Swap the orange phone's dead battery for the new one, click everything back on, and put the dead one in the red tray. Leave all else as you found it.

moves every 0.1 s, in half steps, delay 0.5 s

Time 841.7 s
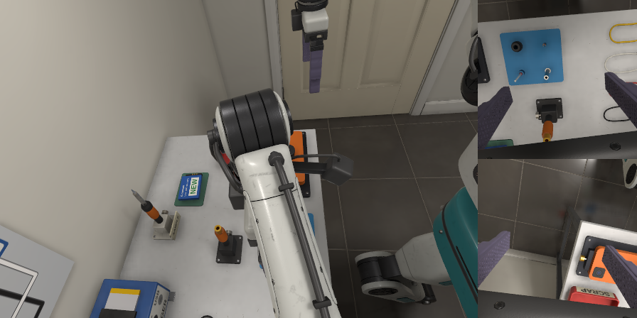C550 R525612405500600500497500400128e600546409 L491612296500600500496500400128e509576230

hold
B500500496
B500500487
B500500474
R502500501 L501500502 B500500460
B500500449
L501500502 B500500440
L501500502 B500500432
R502500501 B500500427
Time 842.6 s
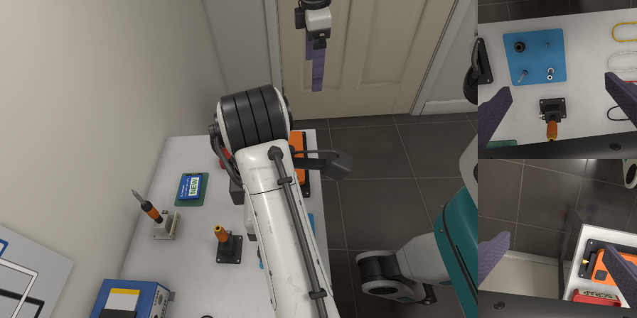C550 R530612408500600500493500400128e605546409 L492612300500600500493500400128e507576234

B500500425
B500500426
B500500429
B500500434
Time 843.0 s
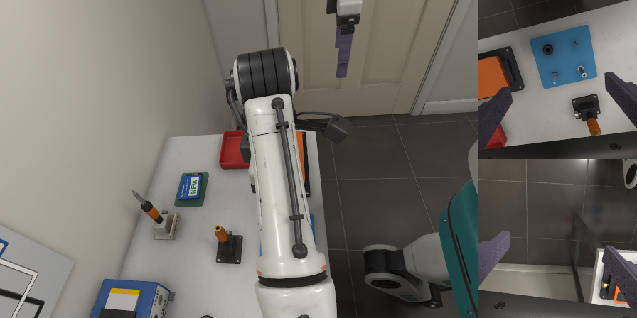C550 R554612419500600500475500403128e628546406 L497612320500600500475500403128e500576251

B500500441
B500500450
R498500501 B500500461
B500500474
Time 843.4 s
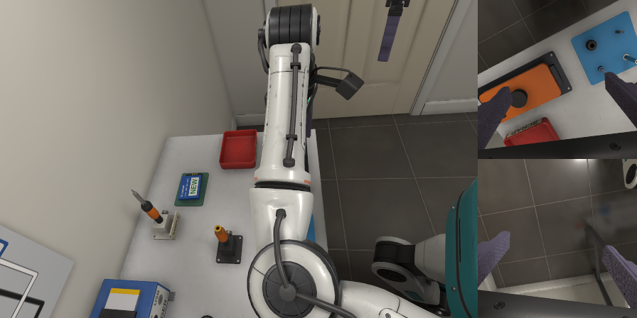C550 R586612426499600500454499411128e656546396 L509612342500600500454500411128e496576275

R498500499 L498500499 B500500488
R496500499 B506500504
B518500522
L496502499 B534501539
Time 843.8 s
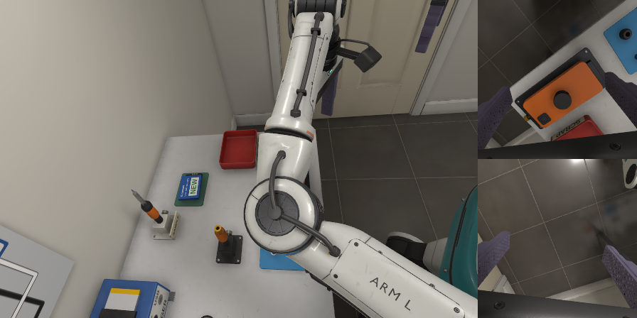C550 R609612426499600500441499419128e673546386 L519612355499600500441500419128e497576291

R494502502 B546502553
B553503560
B553503560
B547503554
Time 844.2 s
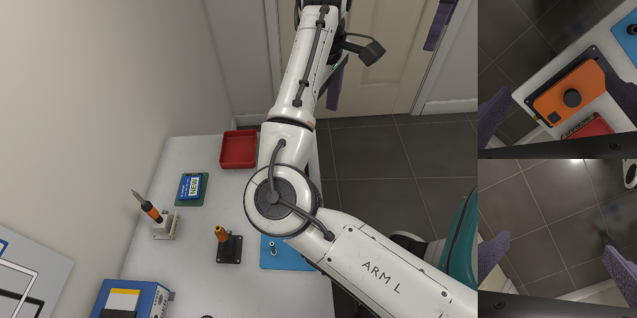C550 R605612428499600500441499419128e669546389 L517612356499600500441500419128e494576292

B535502541
B520501524
hold
R506498500 L504498501
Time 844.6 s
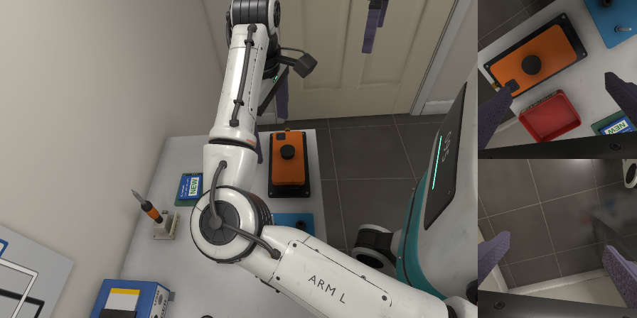C550 R561613438500600500456500410128e631546411 L486612352499600500456500410128e475577285

hold
hold
hold
hold
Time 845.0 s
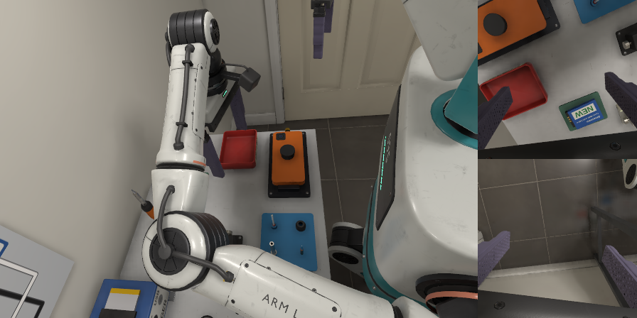C550 R539613440500600500464500407128e611546419 L471612348500600500464500407128e466577280

hold
R503504495500484500460 L507504504500486500460e500490500
R506508492500468500460 L517508507500470500460e501484496
R509512487500462500460 L526514511500464500460e502482499
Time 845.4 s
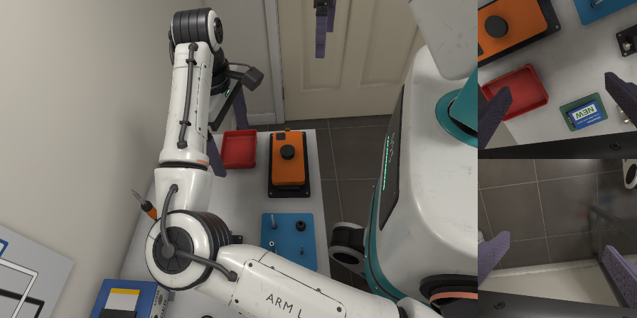C550 R541612440500600500464500407128e613546418 L473612348500600500463500407128e467577281

R511516482500462500500 L534518515500464500460e504486507
R516520476500462500467 L541520519500466500465e507478510
R519526473500462500500 L546526521500466500500e511468509
R518526469500462500500 L549528523502466499500e512472513
R520526469499462498500 L551526524502466499500
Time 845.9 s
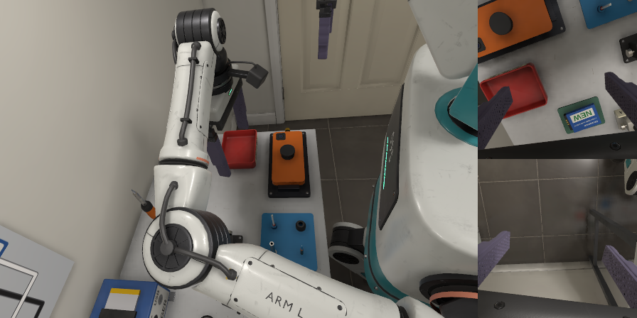C550 R541614439500600500478500402126e614548419 L475614350499600500477500403111e467574280

R520526469499462498500 L553526523501466498500
R519524473500462500500 L551528522499464498500
R516520476500462500500 L546526519500464500500
R513518479500462500500 L541522517502466499500
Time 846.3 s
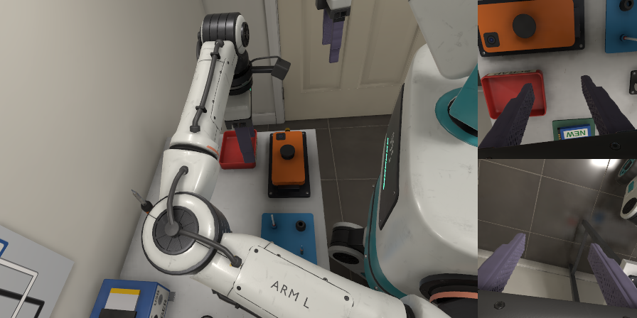C550 R545619433499600500511500401082e619551418 L485620354499600499507500400065e470568283

R509516483500462500500 L534518515502466499500
R508512485500462500500 L527514513500464500500
R507508489500462500500 L520510511500464500500
R506506492499464498500 L512508507500468500500
